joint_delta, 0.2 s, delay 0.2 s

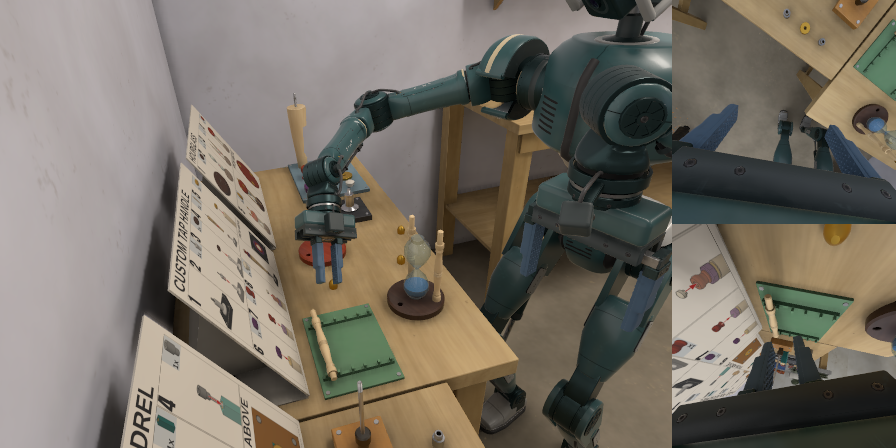R joints 71 45 -80 80 -77 42 -66, 613 -151 910, 40 63 -67, -91 17 -38, 24. L joints 105 41 -89 82 -80 102 -138, 519 237 1081, 1 0 -100, 0 -100 0, 110. Torso joints 380. Base. Camera 946 418 1423, -46 -72 -52, -82 57 -7

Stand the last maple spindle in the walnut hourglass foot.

R426394609253707584343500 L500500500501500500500500 B500500500
